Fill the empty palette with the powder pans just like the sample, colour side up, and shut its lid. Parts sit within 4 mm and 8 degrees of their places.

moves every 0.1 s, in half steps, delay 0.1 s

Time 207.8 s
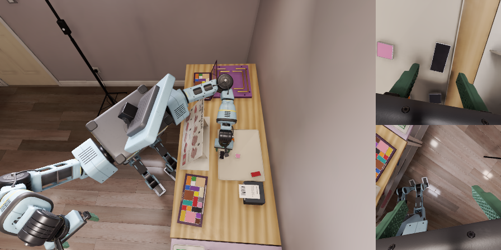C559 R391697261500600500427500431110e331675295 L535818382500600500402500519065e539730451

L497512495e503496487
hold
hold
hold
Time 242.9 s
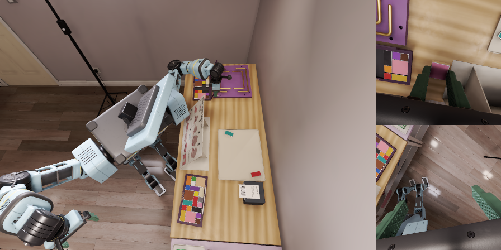C559 R391697261500600500427500431110e331675295 L526780481500600499491499400029e457747509

Re504506499 L458536599502496502500e422514490
L468546597500496500500
L474558594500496500500
L479564589
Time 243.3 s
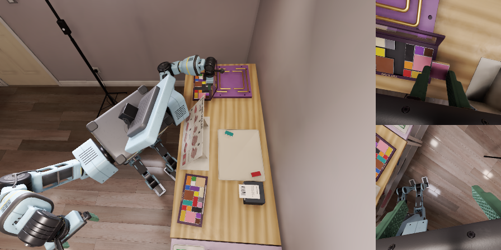C559 R391697261500600500427500431110e331676295 L518789502500600499494499400029e443751507

L484576583502498500500
L492580575
L499584570e504540491
L503582561e512544491
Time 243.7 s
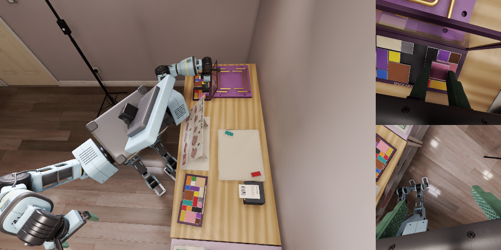C559 R391697261500600500427500431110e331676295 L516806519500600499495499400029e440757505

L504576546
L505560532
L506542517
L504522507
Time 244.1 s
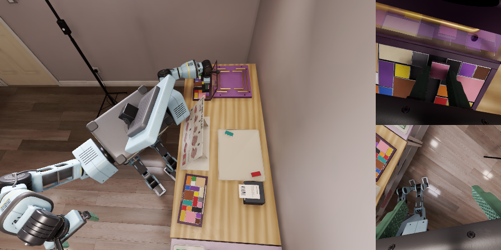C559 R391697261500600500427500431110e331676295 L516820527500600500495500400029e443763503

hold
hold
hold
L500502502
L500506502
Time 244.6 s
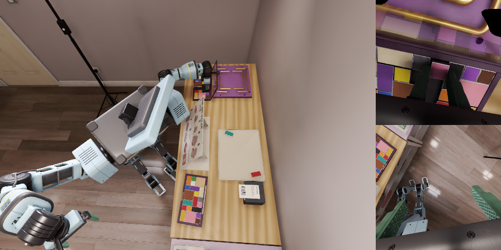C559 R391697261500600500427500431110e331676295 L516821527500600500495500400029e443763503

L500510500
L500512500
L500510500
hold
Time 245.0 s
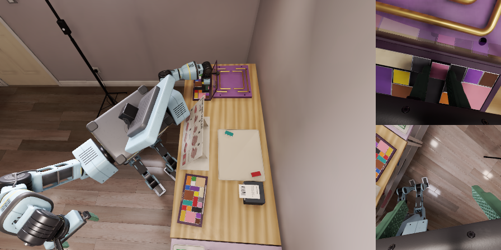C559 R391697261500600500427500431110e331676295 L516823527500600500495500400029e443764503

L504502499
L506500499
hold
hold
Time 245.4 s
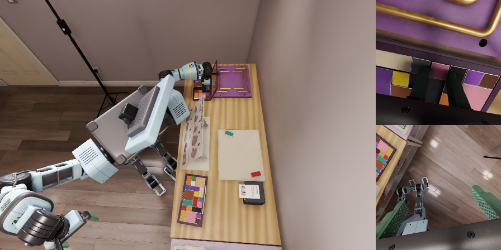C559 R391697261500600500427500431110e331676295 L517823527500600500495500400029e444764503

L504500499500500500515
L504500499500500500509
hold
hold
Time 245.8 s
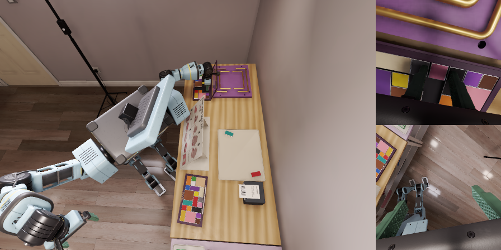C559 R391697261500600500427500431110e331676295 L517823527500600500495500400038e444764503

L500490498
L501472494
L502452483
L505434466
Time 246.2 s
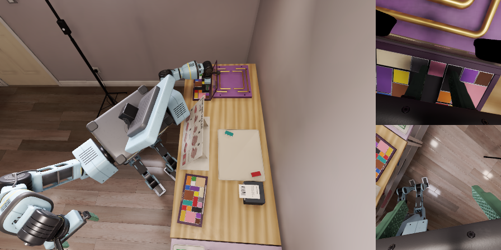C559 R391697261500600500427500431110e331676295 L518817525500600500495500400038e443762504

L507422449
L511418440500504500500
L516418431498506500500
L518422424498508500500
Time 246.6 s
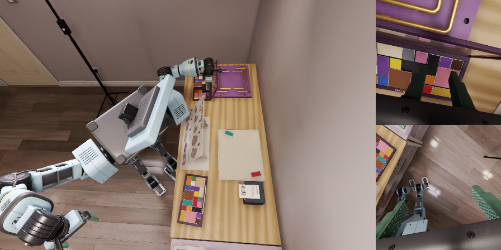C559 R391697261500600500427500431110e331676295 L520800513500600500492500400038e444756506

L519428418500510500500
L520432414500512500500
L527440410498512500500
L537450408498512500500
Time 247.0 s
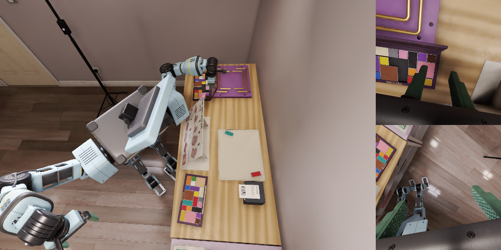C559 R391697261500600500427500431110e331676295 L525785494500600500484500401038e452752508

L545464406498512500500
L551478407498512500500
L553494406500512500500
L555506406500512500500
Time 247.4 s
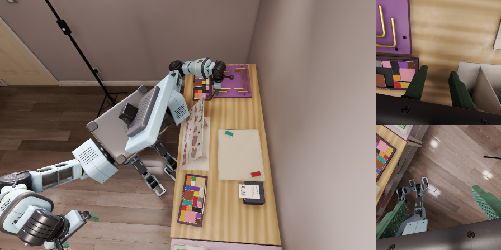C559 R391697261500600500427500431110e331676295 L535780474500600500476500403038e470749508

L553518406498514500500
L550530409498514500500
L544540411500512498500
L539548409500512498500
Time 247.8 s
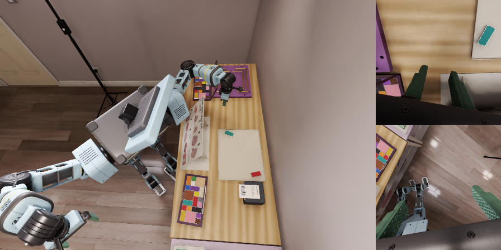C559 R391697261500600500427500431110e331676295 L546786454500600500466500406038e489747504

L535558408500512500500
L527566408498512500500
L518572414498510498500
L510580422500510498500
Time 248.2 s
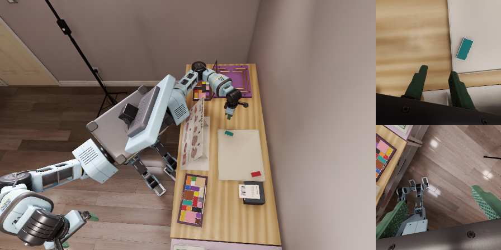C559 R391697261500600500427500431110e331676295 L552800435500600500458500409038e505744496

L500582433500508498500
L494578444498506500500e542500466
L494564462498504500500
L495548477
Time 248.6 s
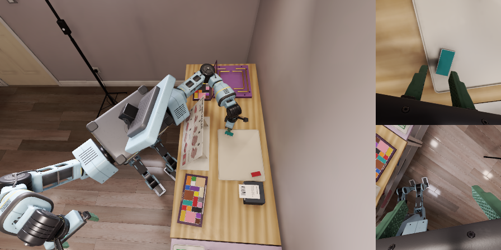C559 R391697261500600500427500431110e331676295 L551816422500600500454500411038e515743488

L494530489
L497512497
hold
hold
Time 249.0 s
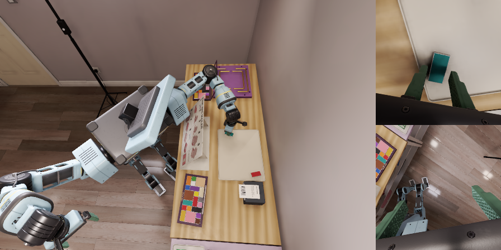C559 R391697261500600500427500431110e331676295 L550820421500600500454500411038e516743487

L500508500
L498518498
L498518498
L500514500
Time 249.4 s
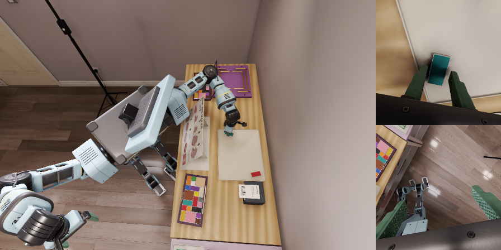C559 R391697261500600500427500431110e331676295 L550823421500600500454500411038e517742486

L500510500
hold
L500502500
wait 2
L498502500
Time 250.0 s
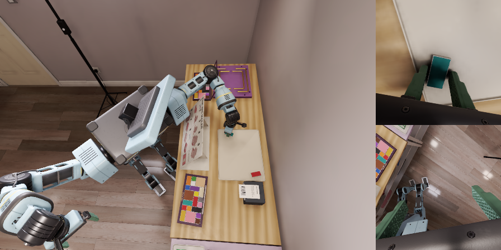C559 R391697261500600500427500431110e331676295 L550824421500600500454500411038e518742486

L498504500
hold
hold
hold
L502500500500500500487
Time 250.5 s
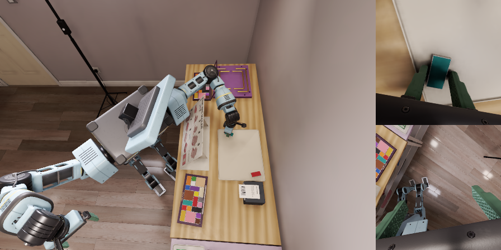C559 R391697261500600500427500431110e331676295 L550825421500600500454500411038e518742485

hold
L500500500
hold
L500490502
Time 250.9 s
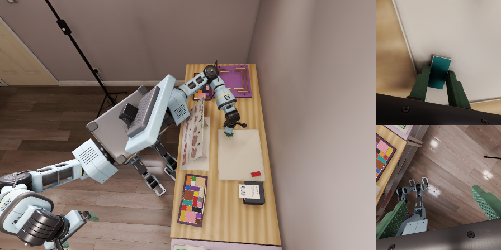C559 R391697261500600500427500431110e331676295 L550825421500600500454500411029e518742485

L501472504500500500495
L506450509
L514428517500498500500
L517416533500496500500
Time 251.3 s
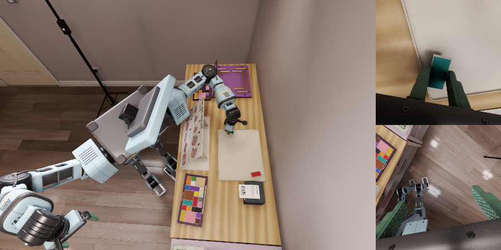C559 R391697261500600500427500431110e331676295 L552814423500600499454500411029e514744489

L515408550500492500500
L506410564502490500500
L496416575502490500500e453516529
L483424582502490502500
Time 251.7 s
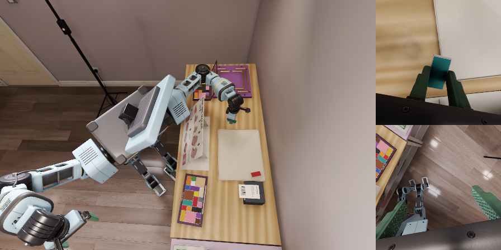C559 R391697261500600500427500431110e331676295 L553795436501600499460500408029e504748496

L472434586500490502500
L460446587500488502500e428508536
L451456586502488502500e422488538
L444464590502488502500e414484535
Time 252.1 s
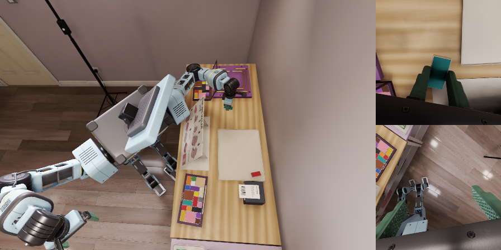C559 R391697261500600500427500431110e331676295 L545783454500600499468500405029e489750503

L441474593500488500500e404496529
L439484593500488500500e395494527
L438494591502488500500e392482520
L436504592502488502500
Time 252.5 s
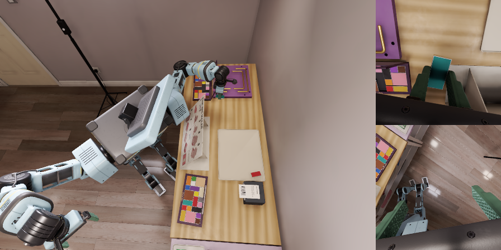C559 R391697261500600500427500431110e331675295 L532779474501600500477500403029e467748508

L438516591500488502500
L440530589500488502500
L445540586500488500500
L449550583500488500500
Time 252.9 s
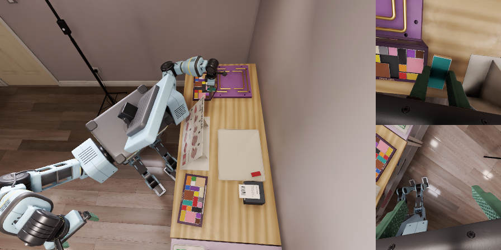C559 R391697261500600500427500431110e331675295 L519785493500600499485499401029e446751507

L452558580502488500500
L453564576502490500500
L455568573500492500500
L456572571500494500500
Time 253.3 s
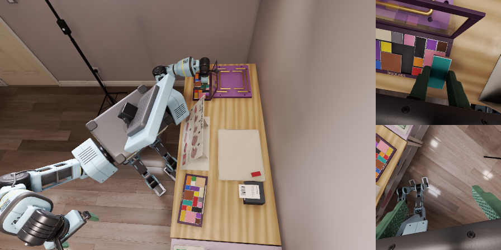C559 R391697261500600500427500431110e331675295 L509798510500600499493499400029e433756503

L460576570502496500500
L466574567
L470570560e490538484
L477558544e499540486
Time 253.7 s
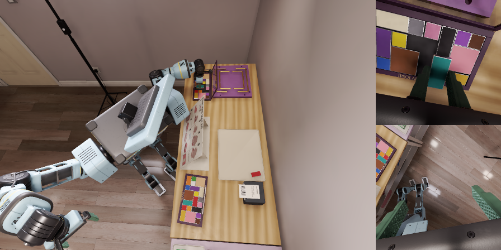C559 R391697261500600500427500431110e331676295 L501814525500600500494500400029e428762499

L486544528e500524492
L493526514
L497512505
hold
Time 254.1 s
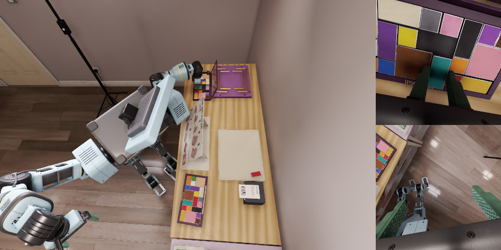C559 R391697261500600500427500431110e331676295 L499821528500600500495500400029e428766498

hold
L504500499
hold
L504502499
L502502500
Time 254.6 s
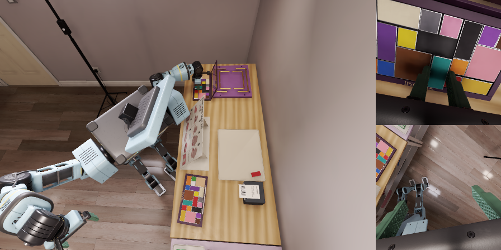C559 R391697261500600500427500431110e331676295 L499821528500600500495500400029e428766498

L502506500
L500508500
L500506500
L498504500
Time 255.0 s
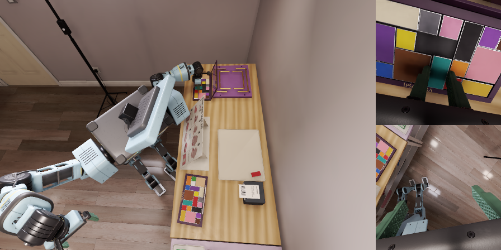C559 R391697261500600500427500431110e331676295 L500823528500600500495500400029e429766498

L498502498
L495500497
hold
hold
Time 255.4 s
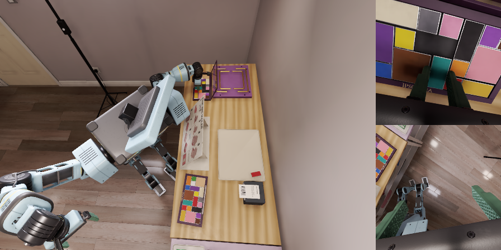C559 R391697261500600500427500431110e331676295 L499823528500600500495500400029e428766497

hold
L498500500
L498500498
hold
hold
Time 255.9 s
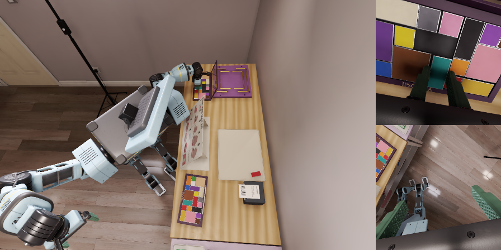C559 R391697261500600500427500431110e331676295 L499823528500600500495500400029e427766497

hold
L500500500500498500540
hold
hold
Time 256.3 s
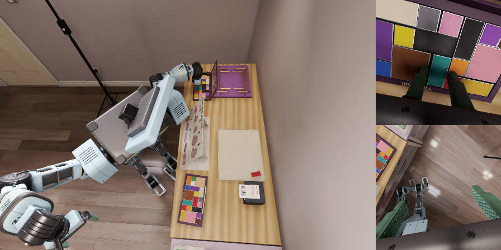C559 R391697261500600500427500431110e331676295 L499823528500600500495500400050e428766497

hold
hold
hold
L502490498
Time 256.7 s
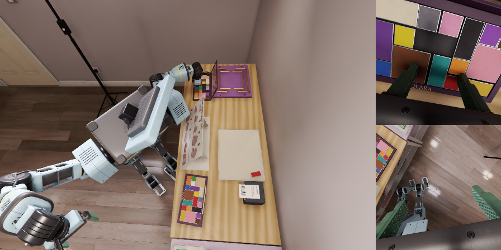C559 R391697261500600500427500431110e331676295 L499823528500600500495500400069e427766497

L504472491
L512454479
L525440464
L535432445
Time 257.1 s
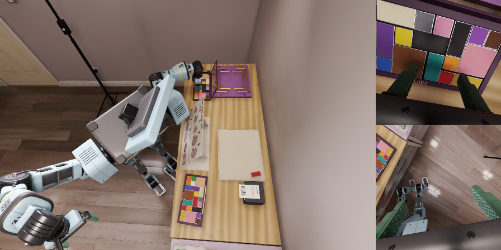C559 R391697261500600500427500431110e331676295 L501814523500600500496500400069e428763499

L542428431
L545428427498506500500
L547430424498512500500
L549434424498516500500
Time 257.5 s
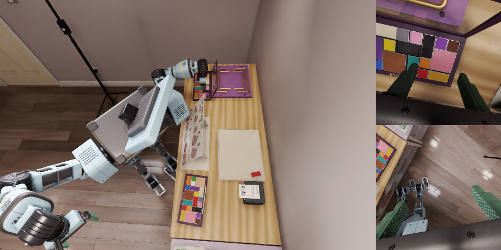C559 R391697261500600500427500431110e331676295 L511798508500600500491500400069e435758503

Re500500498 L551438423500518500500e557454526
L552444421500520500500e569448524
L556448418498522500500
L559454413498524500500
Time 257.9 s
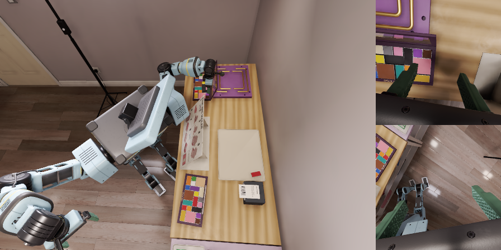C559 R391697261500600500427500431110e331676295 L522786491500600500477500403069e449749508

L560464411500524500500
L560480409500524500500
L561494407500524500500
L559506405498526500500
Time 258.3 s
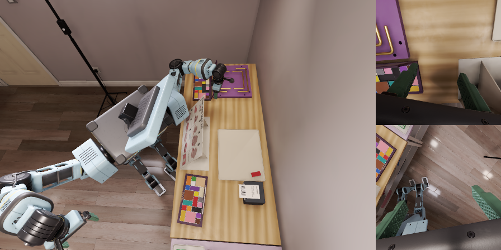C559 R391697261500600500427500431110e331676295 L535781471500600501459501409069e471746508

L557514406498526500500e600500478
L555520406500526498500
L553526404500528498500
L549528405498528498500
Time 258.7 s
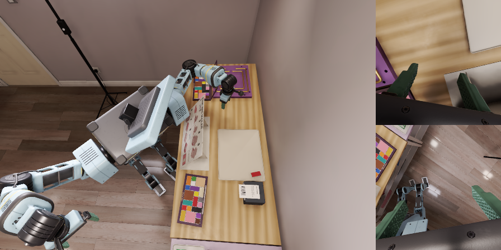C559 R391697261500600500427500431110e331676295 L547785450500600500442500419069e492745502

L547530408500528500500
L543532409500528500500
L541534405500528498500
L538536402498528498500
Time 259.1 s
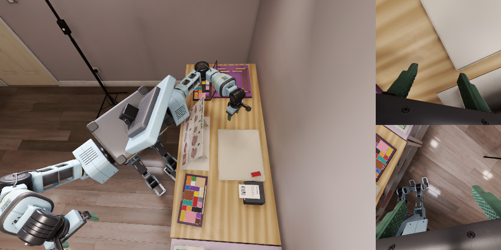C559 R391697261500600500427500431110e331676295 L557792430500600501426500433069e511741492

L538536402498526500500
L539536399500526500500
L539536397500526498500e571472415
L539534397498526498500e564468410
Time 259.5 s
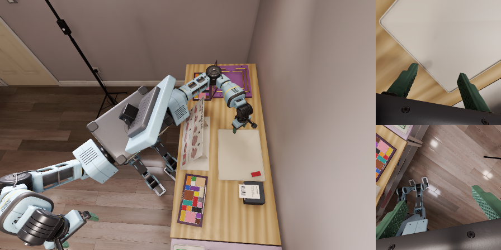C559 R391697261500600500427500431110e331676295 L565800408500600501414500449069e527737474

L537534400498526498500e557470406
L538532402500524498500
L537528400500522498500
L536528396498522500500e536486384
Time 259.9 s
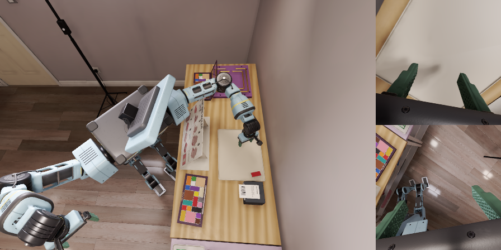C559 R391697261500600500427500431110e331676295 L573806386500600500406500465069e538731452

L534530394498522500500e526484378
L532528395500520498500e518494375
L531526399500518498500
L526530406500514500500
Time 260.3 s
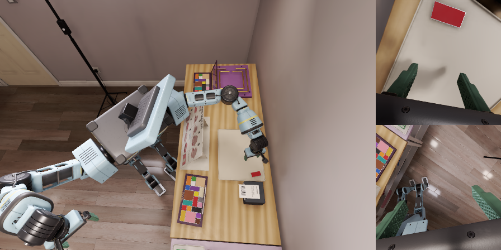C559 R391697261500600500427500431110e331676295 L580813364500600500402500480069e543731425

L526530412498508498500
L519530430500504498500
L512526452
L507518476
